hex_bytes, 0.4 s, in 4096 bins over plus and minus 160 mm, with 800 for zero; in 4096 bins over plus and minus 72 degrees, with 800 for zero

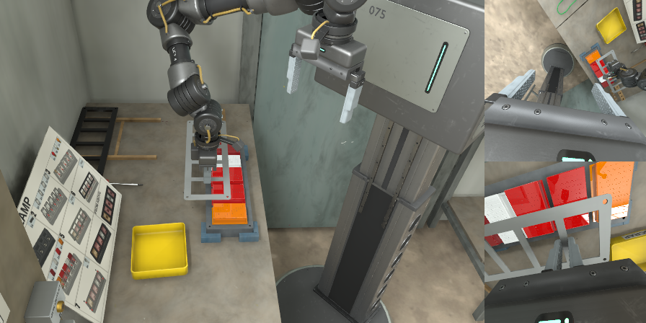R -49 868 913, 0 100 0, 7 0 -100, 13. L 161 426 658, 0 100 0, -70 0 71, 110. Base. Camera 967, 4 66 75, 100 -6 0

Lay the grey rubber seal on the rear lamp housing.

A4AA627F5800800800F09800800800800800800000800800800
